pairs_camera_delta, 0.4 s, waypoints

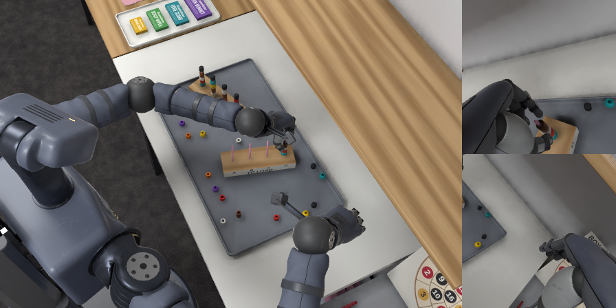R 214 178 1120, 0 52 85, 73 -58 36, 96, tips 15 -12 123, 21 106 124, 4 106 125, -13 107 122, -28 104 102. L 154 -32 1431, 18 58 79, -58 71 -39, 14, tips 15 -26 124, 15 -68 125, 7 -42 70, -10 -40 63, -22 -40 55. Camera 1301, -1 -52 -85

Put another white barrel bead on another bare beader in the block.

R: position x=+0 y=+0 z=+0 | L: position x=-6 y=-20 z=-25 grip=+1 thumb thumb_x=+0 thumb_y=+0 thumb_z=+0 index index_x=+0 index_y=+0 index_z=+0 middle middle_x=+0 middle_y=-1 middle_z=+3 ring ring_x=+0 ring_y=+0 ring_z=+3 little little_x=+0 little_y=+0 little_z=+3
